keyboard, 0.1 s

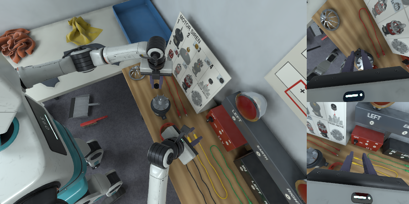R 159 710 186, 57 71 42, 59 0 -81, 36. L 2 726 431, 0 100 0, 100 0 -7, 25. Camera 865, -2 90 43, 100 2 0

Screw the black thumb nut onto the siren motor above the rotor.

L> d1 r4 s3 q3 x24
